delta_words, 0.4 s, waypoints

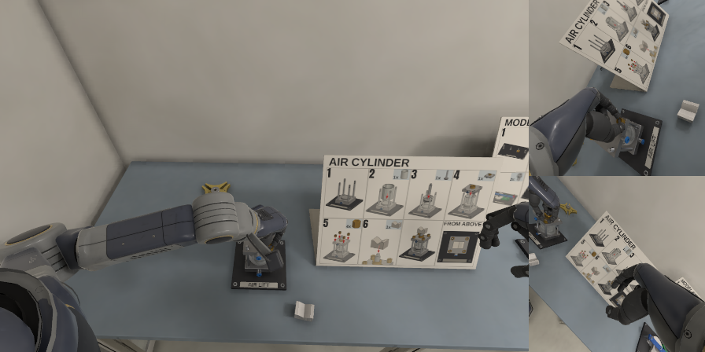R 378 377 200, 0 100 0, -26 0 97, 34, tips 15 22 125, 23 71 125, 6 71 125, -10 41 66, -21 39 60. L 14 540 309, 0 100 0, -70 0 -71, 0, tips 15 -36 124, 16 -58 125, 7 -44 69, -10 -40 61, -21 -40 55. Base. Head 15 45. Camera 667, 0 71 70, 100 0 0

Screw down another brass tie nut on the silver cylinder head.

R right 0 close 1t500500500i500500500r500500499l500500500 L right 0 cw 5t505465482i507532482m500500496r500499496l500499497 B500500500 E500499
